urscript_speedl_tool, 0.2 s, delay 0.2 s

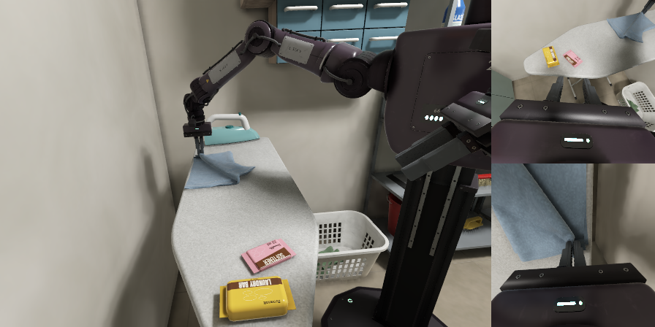R -206 355 986, 0 100 0, -100 0 -9, 4. L 235 154 336, -69 68 24, 33 0 95, 38. Camera 1269, -2 39 92, 100 4 0

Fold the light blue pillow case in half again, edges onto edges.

speedl(in_tool([-0.002, 0.001, 0.000, 0.00, 0.00, 0.00]), a=5) # right
rq_move(255) # right
speedl(in_tool([0.000, 0.000, 0.000, 0.00, 0.00, 0.00]), a=5) # left
rq_move(167) # left
